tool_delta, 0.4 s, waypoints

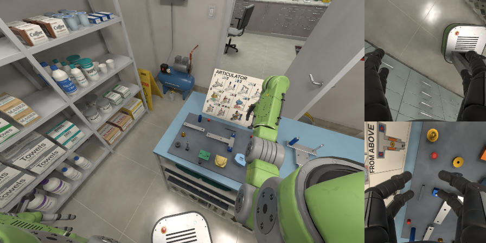R 395 586 475, 1 100 0, -14 0 -99, 42, tips 19 -29 146, 18 29 147, -18 29 146, -18 -29 147. L -485 614 11, 0 100 0, 98 0 17, 126, tips 18 74 147, 18 -74 147, -18 -74 147, -18 74 147. Base. Head -10 50. Camera 701, 0 77 64, 100 0 0

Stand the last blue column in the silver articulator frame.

R357472494500499497500t500500500i500500500m500501500r500500500 L500500500 B500500500
